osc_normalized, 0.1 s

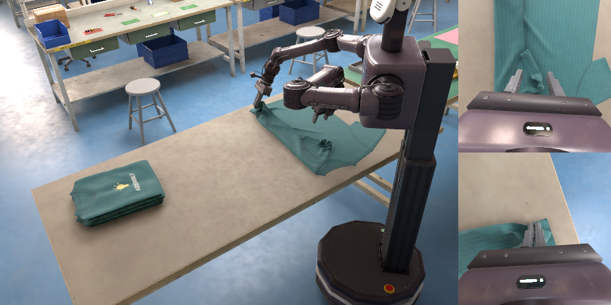R 633 -439 62, 41 24 -88, 51 -86 0, 2. L 290 -175 146, 24 -34 -91, -82 -58 0, 50. Base. Camera 267 1481 1147, 22 -78 -58, -97 -22 -8

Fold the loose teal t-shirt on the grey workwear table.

[0.005, -0.048, 0.048, 0.021, -0.034, -0.085, 1.00, 0.000, 0.000, 0.000, 0.000, 0.000, 0.000, 0.08, 0.000, 0.000, 0.000]
